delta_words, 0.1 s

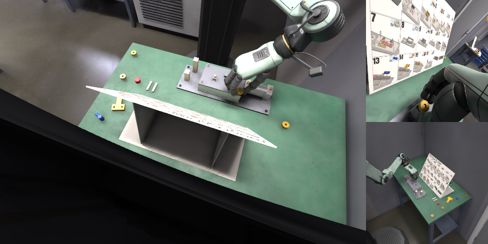R 196 507 346, -2 100 0, -100 -2 -8, 27, tips 19 33 148, 31 79 150, 8 79 150, -13 49 79. Base. Camera 1405, -1 92 40, 100 1 0

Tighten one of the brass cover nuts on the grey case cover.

R down 1 ccw 9 open 1t500500500i500500500m500500500r500499499
